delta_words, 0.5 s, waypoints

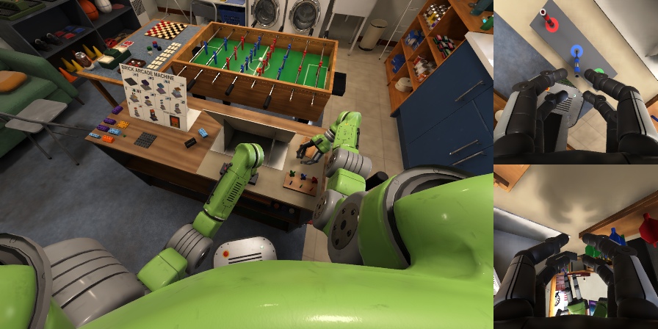R 279 704 429, -59 76 -27, 42 0 -91, 17, tips 18 -17 147, 18 17 147, -18 17 146, -18 -17 146. L -18 678 327, -9 97 21, 91 0 42, 22, tips 18 19 147, 18 -19 147, -18 -19 147, -18 19 147. Base. Camera 1548, 0 87 49, 100 0 0

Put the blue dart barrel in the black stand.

R right 0 close 1t500500500i500500500m500500500r500500500 L down 2 near 1 tipaway 1 open 1t500500500i500501500m500501500r500500500 B500500500
